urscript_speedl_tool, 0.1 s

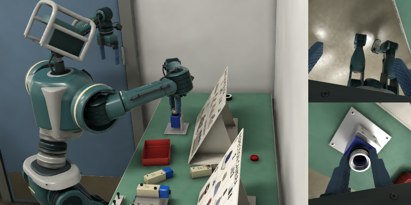R 28 814 1795, 0 100 0, 59 0 -81, 31. L -258 600 1940, 0 100 0, 61 0 -79, 110. Base. Camera 1740, -3 40 92, 100 9 0

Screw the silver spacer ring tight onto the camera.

speedl(in_tool([0.000, 0.000, 0.000, 0.00, 0.01, 2.15]), a=5) # right
rq_move(199) # right
speedl(in_tool([0.000, 0.000, 0.000, 0.00, 0.00, 0.00]), a=5) # left
rq_move(0) # left
set_base([0.000, 0.000, 0.00])
